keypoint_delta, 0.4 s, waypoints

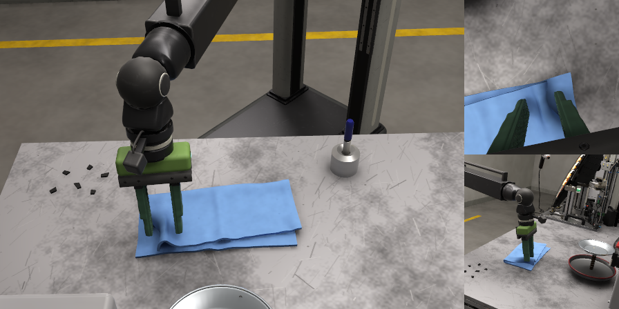R -138 717 606, 2 98 -20, -100 0 -8, 37. Camera 756, -2 68 73, 100 4 0

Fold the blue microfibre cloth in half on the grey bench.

R500494500505500500495500500
